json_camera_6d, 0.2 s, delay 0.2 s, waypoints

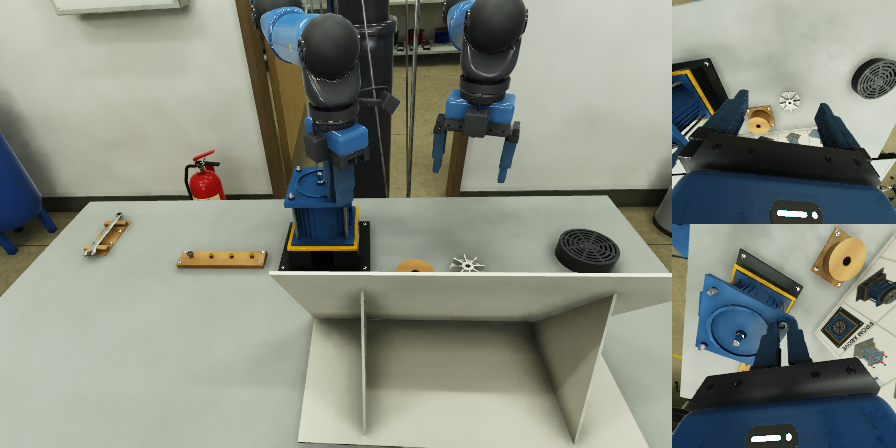R 6 -50 636, 7 77 63, 58 49 -66, 15. L 223 -94 661, 6 78 63, 92 20 -33, 94. Camera 525, -6 -78 -63
{"right": {"position": [0.006, -0.050, 0.636], "rotation": [0.815, -0.406, 0.414, 0.576, 0.486, -0.658], "gripper": 0.015}, "left": {"position": [0.223, -0.094, 0.661], "rotation": [0.380, -0.599, 0.704, 0.923, 0.196, -0.332], "gripper": 0.094}}

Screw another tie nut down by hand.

{"right": {"position": [0.006, -0.053, 0.633], "rotation": [0.814, -0.405, 0.416, 0.578, 0.485, -0.657], "gripper": 0.015}, "left": {"position": [0.224, -0.094, 0.662], "rotation": [0.377, -0.599, 0.707, 0.924, 0.194, -0.329], "gripper": 0.094}}
